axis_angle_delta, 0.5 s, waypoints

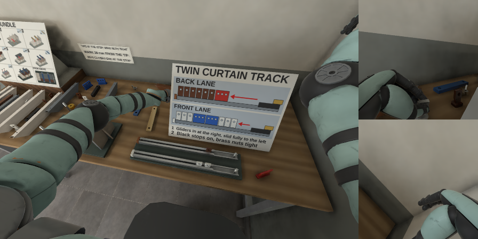R 620 -364 371, 0 0 -100, 100 0 0, 81, tips 13 -10 103, 18 89 104, 3 89 105. L 670 73 34, 6 -81 -58, -95 13 -27, 2, tips 12 -33 104, 18 -46 105, 4 -48 104. Base. Head 12 46. Camera 127 16 545, 60 14 -79, 20 -98 -2

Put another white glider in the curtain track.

right position: 0.0 0.1 0.0
left position: -2.3 10.7 7.3; rotation: -0.75 -0.12 0.66 0.4; gripper: 0.0; thumb: 0.2 -0.4 -0.1; index: 0.0 0.3 -0.1; middle: 0.0 0.1 0.0
base: 0.0 0.0 0.0
head: 0.2 -0.1
